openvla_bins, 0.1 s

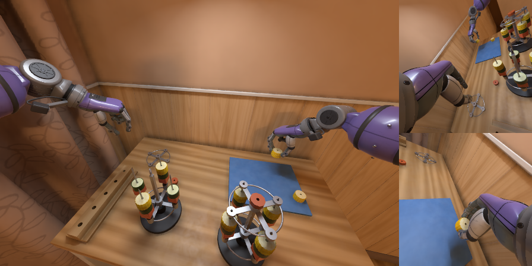R 313 71 582, 1 82 57, -54 -48 70, 31, tips 15 25 124, 23 70 125, 7 72 125, -10 42 56. L -261 -9 490, 10 74 67, -92 32 -22, 10, tips 15 -29 124, 15 -65 125, 7 -43 74, -10 -40 66. Base. Camera 533, 0 -82 -57

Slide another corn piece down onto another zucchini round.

115 126 121 128 128 128 44 128 128 128 128 128 128 128 128 128 128 128 128 128 128 128 128 128 128 26 128 128 128 128 128 128 128 128 128 128 128 128 128 128 128
